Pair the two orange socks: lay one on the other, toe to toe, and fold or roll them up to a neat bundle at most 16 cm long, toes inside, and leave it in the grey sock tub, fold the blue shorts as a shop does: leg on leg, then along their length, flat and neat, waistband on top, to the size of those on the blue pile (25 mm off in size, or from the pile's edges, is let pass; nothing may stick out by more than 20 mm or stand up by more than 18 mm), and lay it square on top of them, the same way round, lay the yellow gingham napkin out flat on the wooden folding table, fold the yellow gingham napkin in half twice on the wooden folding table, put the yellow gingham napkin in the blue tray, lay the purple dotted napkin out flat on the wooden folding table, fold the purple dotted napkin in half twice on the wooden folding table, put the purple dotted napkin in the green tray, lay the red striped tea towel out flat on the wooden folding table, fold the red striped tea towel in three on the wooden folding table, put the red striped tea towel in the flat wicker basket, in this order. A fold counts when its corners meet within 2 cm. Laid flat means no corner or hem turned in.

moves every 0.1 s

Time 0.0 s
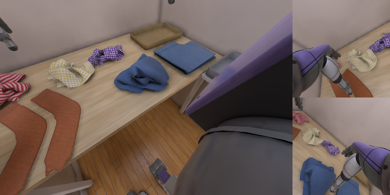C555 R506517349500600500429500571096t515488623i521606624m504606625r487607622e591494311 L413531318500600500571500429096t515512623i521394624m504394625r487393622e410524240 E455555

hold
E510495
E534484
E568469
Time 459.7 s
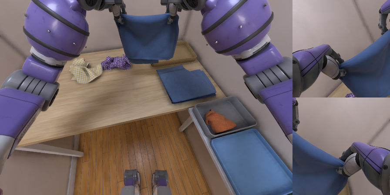C557 R524545378494590544494456590005t517534624i523554626m509554626r490543556e582550295 L475546377512589543488544411004t516465624i524445626m504447625r490457556e423558292 E500557

hold
hold
hold
hold
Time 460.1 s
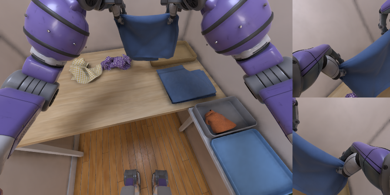C557 R524546378494590544494456590005t517534624i523554626m509554626r490543556e582550294 L475546377512590543488544411004t516465624i524445626m504447625r490457556e423558292 E500557

hold
L500500500
hold
hold
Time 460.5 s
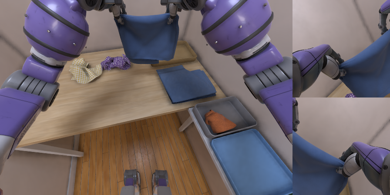C557 R524546378494590544494456590005t517534624i523554626m509554626r490543556e582550294 L475546377512590543488544411004t516465624i524445626m504447625r490457556e423558291 E500557

Re496505500
Re488515500
Re480522500
Re476524499
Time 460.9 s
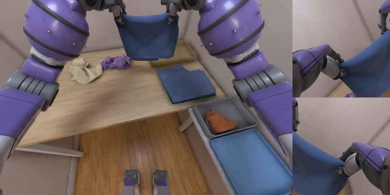C557 R524546378494590544494456590005t517534624i523554626m509554626r490543556e577555294 L475546377512590543488544411004t516465624i524445626m504447625r490457556e423558291 E500557

Re473524499
Re472522498
Re477516498
hold
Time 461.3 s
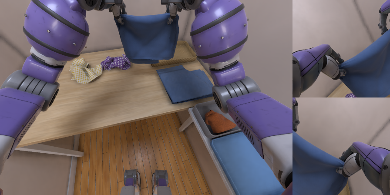C557 R524546378494590544494456590005t517534624i523554626m509554626r490543556e566564294 L475546377512590543488544411004t516465624i524445626m504447625r490457556e423558292 E500557

hold
hold
hold
hold
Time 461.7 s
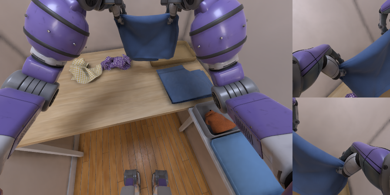C557 R524546378494590544494456590005t517534624i523554626m509554626r490543556e566564293 L475546377512590543488544411004t516465624i524445626m504447625r490457556e423558291 E500557

E488495
E463485
E436473
E423467
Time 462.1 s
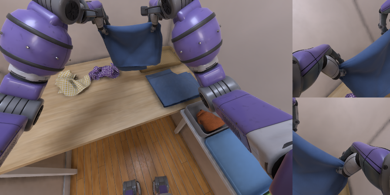C553 R500547378487590542480456587005t517534624i523554626m509554626r490543556e555565302 L451547370505590544503544410004t516465624i524445626m504447625r490457556e414559277 E490553

E434472
hold
hold
hold
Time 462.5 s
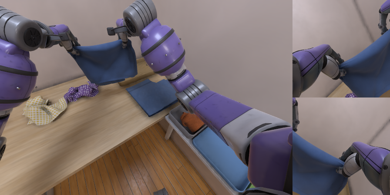C548 R473548375480590539464456582005t517534624i523554626m509554626r490543556e541567310 L427549357497590544519544412004t516465624i524445626m504447625r490457556e407561259 E480549

hold
hold
hold
hold
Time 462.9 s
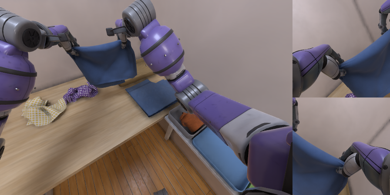C548 R473549375480590539464456582005t517534624i523554626m509554626r490543556e541567310 L427549357497590544520544412004t516465624i524445626m504447625r490457556e407561259 E480549

hold
hold
hold
hold
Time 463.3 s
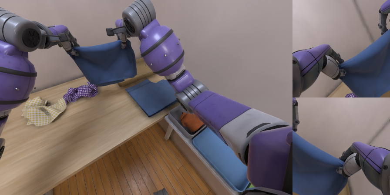C548 R473549375480590539464456582005t517534624i523554626m509554626r490543556e541567310 L427549357497590544520544412004t516465624i524445626m504447625r490457556e407561259 E480549

R505500503 L506500501
R511500507501500499500 L513500503500499501500
R518501511501500498500 L521500505500498501500
R522501514 L525501506499497502500
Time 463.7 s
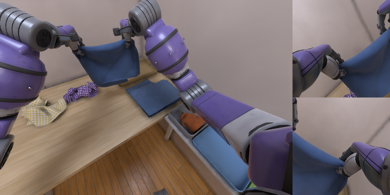C548 R478549378481590540463456582005t517534624i523554626m509554626r490543556e544567310 L433549359495590544521544413004t516465624i524445626m504447625r490457556e410561261 E480549

R524501515501500498500 L528501507499497502500
R524501515 L529501507499498502500
R524501515501500498500 L529500507500498502500
R524501514501500498500 L528500507500497501500
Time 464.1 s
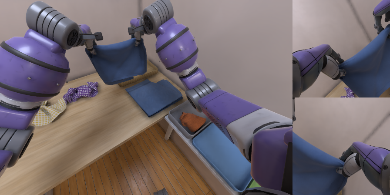C548 R488550385484590541462456581005t517534624i523554626m509555626r490543556e550566311 L445550362491590543523544413004t516465624i524445626m504447625r490457556e418560268 E480549

R524501515501500498500 L528500507500497501500
R524502516501500498500 L528501507500498502500
R524502517 L528503508499498502500
R524502517501500499500 L528503510499497501500e521493513
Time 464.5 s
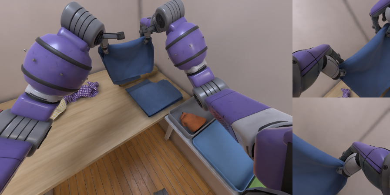C548 R499551392485590542461456581005t517534624i523554626m509555626r490543556e556565311 L457551365488590542526543414004t516465624i524445626m504447625r490457556e427559274 E480549

R522504518 L527504511500496500500e522492512
R521505519501500499500 L525504512500497500500
R521505518 L525504513500497500500
R522506518501500498500 L525506513500497500500e521490510
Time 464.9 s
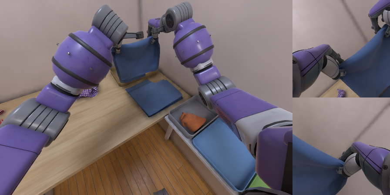C548 R508553400487590542460456580005t517534624i523554626m509555626r490543556e560564311 L468553371486590541530543415004t516465624i524445626m504447625r490457556e437556279 E480549

R521505519 L525506513501497500500e517485510
R520505518 L524505512501497500500e517483510
R517504515 L519504510500497500500e516485508
R512503511 L514503507500498500500e512489506
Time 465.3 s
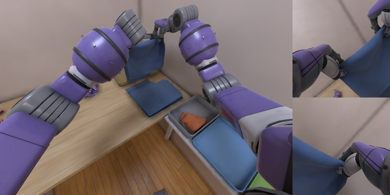C548 R516555407487589543459456580005t517534624i523554626m509555626r490543556e563561311 L477555376483590540534544417004t516465624i524445626m504447625r490457556e445549283 E480549

R506500505 L507501503
R502500501 L502500500500500500500
R500499500501500499500
hold
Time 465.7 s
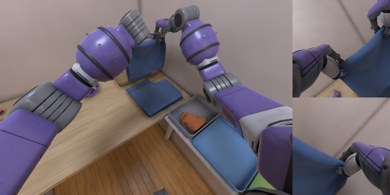C548 R517555408488589543459456580005t517534624i523554626m509555626r490543556e563561312 L478555376483590540534544417004t516465624i524445626m504447625r490457556e447548283 E480549

L499500500
hold
hold
hold
hold
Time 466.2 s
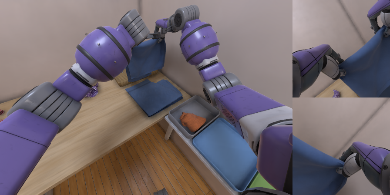C548 R517555408488589543459456580005t517534624i523554626m509555626r490543556e563561312 L478555377483590540534544417004t516465624i524445626m504447625r490457556e446548283 E480549

hold
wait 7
R499503499 L498503499
R497508499 L496508499e493500499
R494514499 L494514499e488499498
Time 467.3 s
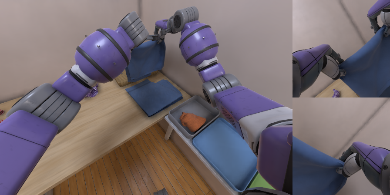C548 R516557408488589543459456580005t517534624i523554626m509555626r490543556e563562311 L477557376483590540534544417004t516465624i524445626m504447625r490457556e445548283 E480549

R493517499 L492515499e486499498
R495518497 L495517496e487500497
R499515494 L499515493e491503497
R505513490 L504514490
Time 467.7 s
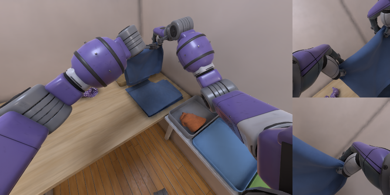C548 R514564406488589544459456580005t517534624i523554626m509555626r490543556e563566309 L476564375483590541534544417004t516465624i524445626m504447625r490457556e440549282 E480549

R508513487 L508514488
R510511487 L510511487
R510512487 L510511486
R510513487 L509512487
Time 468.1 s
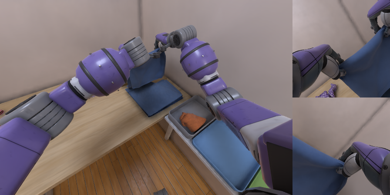C548 R518570401488589544459456580005t517534624i523554626m509555626r490543556e569571304 L479569370483590541534544417004t516465624i524445626m504447625r490457556e440553280 E480549

R510513487 L509513488
R510513488 L510514488
R510514488 L510514488
R509514489 L509514489
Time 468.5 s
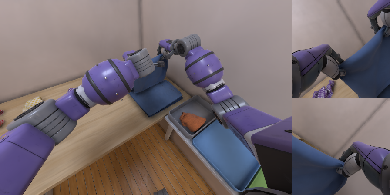C548 R522575395488589544459456579005t517534624i523554626m509555626r490543556e574576299 L483575365483590541534544417004t516465624i524445626m504447625r490457556e441558279 E480549

R509515489 L509515488e500507497
R510515489 L509515488501500500500
R510515489501500500500 L508514488
R509515489 L509514488
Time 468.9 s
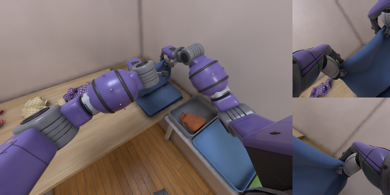C548 R526582391488589544459455579005t517534624i523554626m509555626r490543556e579579293 L487582360483589542534545417004t516465624i524445626m504447625r490457556e441562277 E480549

R509515489 L509514488
R509515488 L509515488500500501500
R509515488500500501500 L509515488e502503499
R509514489 L509514489e500496502
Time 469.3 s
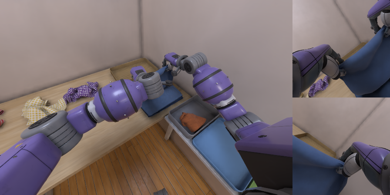C548 R530588385487589545459454579005t517534624i523554626m509555626r490543556e584582286 L491588354483589542534545418004t516465624i524445626m504447625r490457556e443565276 E480549

R509515489 L509514489e500496502
R509515489501500500500 L509515489501500500500e502501500
R509515489 L509516488e504506497
R509515489 L509516488e505509496
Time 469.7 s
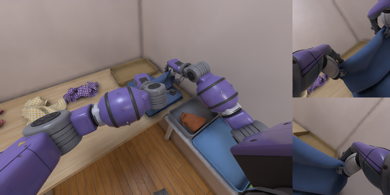C548 R534595381487588545459453578005t517534624i523554626m509555626r490543556e588584279 L495595350482589543534546418004t516465624i524445626m504447625r490457556e443565276 E480549

R509516489501501500500 L508515488500500500500e505509496
R508517490 L508515489
R508515490501500501500 L508515489501500501500
R509516489t501526490 L508516489
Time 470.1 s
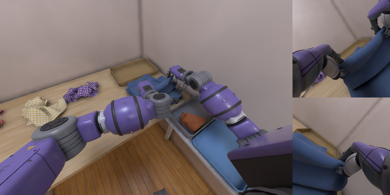C548 R537602376486587546460452578005t517534624i523554626m509555626r490543556e591586272 L499601345482588543534547418004t516465624i524445626m504447625r490457556e446569274 E480549

R509515489 L509516489501500500500
R508515490 L508515489
R507514490501500500500 L507514490
R507513491m496486493 L507513491501500501500e508515491
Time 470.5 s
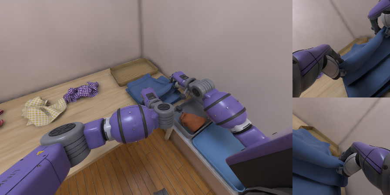C548 R541608372486587547460451578005t517534624i523554626m509555626r490543556e594587266 L502608340482588544534548419004t516465624i524445626m504447625r490457556e449574272 E480549

R507511492 L507511492e508515490
R507511492 L507511492e507512491
R507510493501500501500 L506510493e506510492
R506511493 L506510493501500500500e506511491
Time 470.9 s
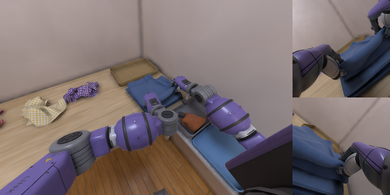C548 R544612368485587548460451577005t517534624i523554626m508555626r490543556e596588261 L505612337481587545533549419004t516465624i524445626m504447625r490457556e452579268 E480549

R506510493 L506510493e506510492
R505509494 L505509494e505507494
R504508496t502527489 L503506495
R502505498 L501503497
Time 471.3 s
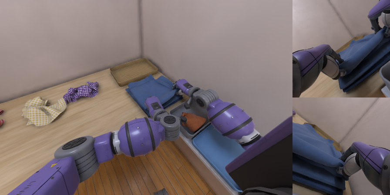C548 R546615366485586549460450577005t516534624i523554626m508555626r490543556e597587258 L507616335481587546533550420004t516465624i524445626m504447625r490457556e454582265 E480549

L500502499
L500501500
hold
hold
R500503499 L500502499
